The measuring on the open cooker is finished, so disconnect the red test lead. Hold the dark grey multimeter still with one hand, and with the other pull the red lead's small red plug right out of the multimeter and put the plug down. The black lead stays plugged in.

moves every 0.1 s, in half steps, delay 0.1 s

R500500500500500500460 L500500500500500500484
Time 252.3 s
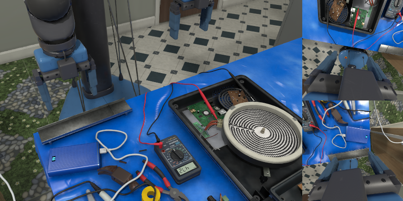C543 R458611364500600500413500450094e427561437 L531599423500600500413500450094e511565497

R501500499500498500460 L496500496499500499500
R503502497500498500460 L492502488496500498500
R507506496497496500500 L486508478495500497500
R510510493497492500460 L476514468490500495500
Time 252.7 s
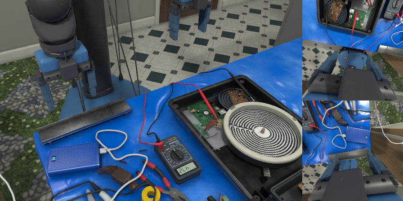C543 R458611364500600500414500449080e427560437 L530599422501600498413500450082e511565497

R513514491497488500460 L468518456486502494500
R518516487494486500462 L463522447484502491500
R521518487494486500500 L462526443482500489500
R522518486494484500500 L463530441479500489500
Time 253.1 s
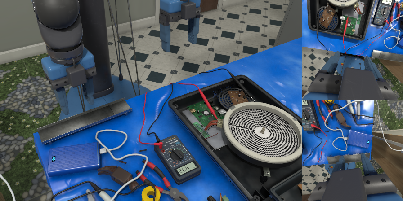C543 R462615361500600497419498441042e428560436 L523604411507599488413500451078e508565495

R522518486493484498500 L466532442478502490500
R522520486493484498500 L470532443479502489500
R522520486494484500500 L473534446479500489500
R522518486494482500500 L474536450477500489500
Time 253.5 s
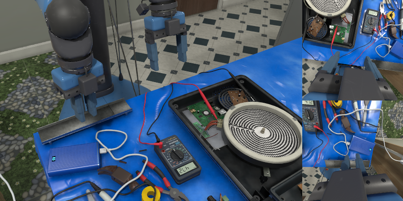C543 R467619358501600492427496432020e430558435 L515611398515595473413500451078e504564494

R522520486496482498500 L477536453477502489500
R522520486495484497500 L482536457479502489500
R524518484493484498500 L487538458479502489500
R522518486494484500500 L489540461478502487500
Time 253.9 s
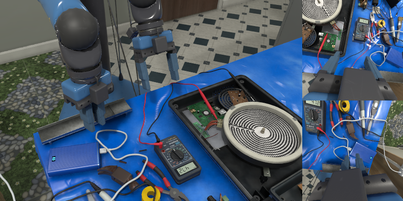C543 R472624355504599489437494423020e433556432 L511620388522588458412500452078e500564492

R522518486494484500500 L491540466478500487500
R522520486494484500500 L495542467479500489500
R522518486493484498500 L497542470479502489500
R521516487493484498500 L500540476481502490500
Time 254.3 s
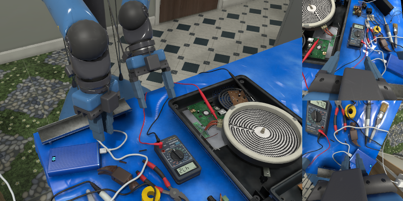C543 R477628351505599485447490416020e436552429 L509629380530578445412500453078e498562490

R519516488496486498500 L501536480482500492500
R515514489497490500500 L502532485485500492500
R512510492497492500500 L502524490489502494500
R507506496497494500500 L502516496493502495500
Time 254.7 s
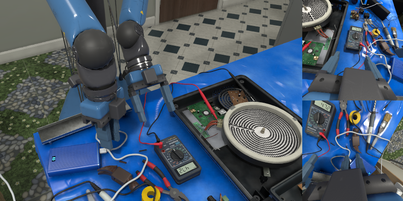C543 R481632349507598483455488412020e439548425 L509637376534569436412500453078e496558484

L501508499496500498500
R501500501
hold
hold
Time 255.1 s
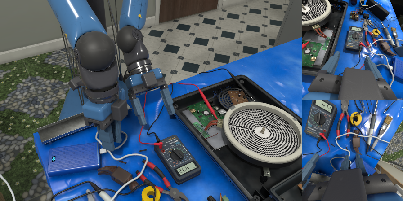C543 R481633348508598482457487411020e440547424 L509639375535567434411500454078e496557481

hold
hold
hold
R500498500e497512503 L500498500e501514507
Re495520507 Le501522513
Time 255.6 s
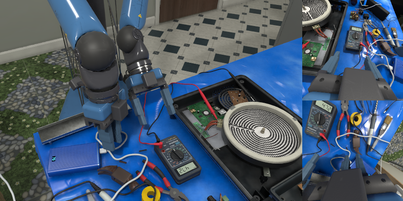C543 R481633348508598482457487411020e440547424 L510639375535567434411500454078e496557481

Re495524507 Le501526516
Re495526507 Le501528516
R500498500e495530507 Le502532517
Re495532507 L500498500e502534517
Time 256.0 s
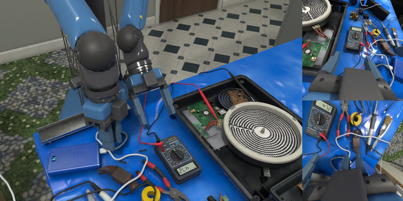C543 R481632348508598482457487411020e439552426 L509639375535567434411500454078e496562485

Re495534507 Le502538517
Re495538507 Le502540517
Re497540505 Le501542516
Re497540505 Le502542514
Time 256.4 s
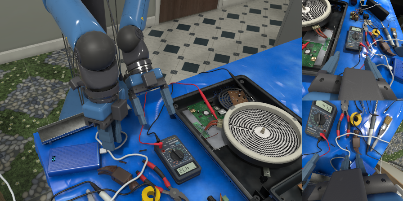C543 R481632348508598482457487411020e438560427 L509639375535567434411500454078e497571488

Re498540504 Le501544513
Re497542503 Le501546513
R500498500e499542501 Le501546510
Re500540500 Le500544508
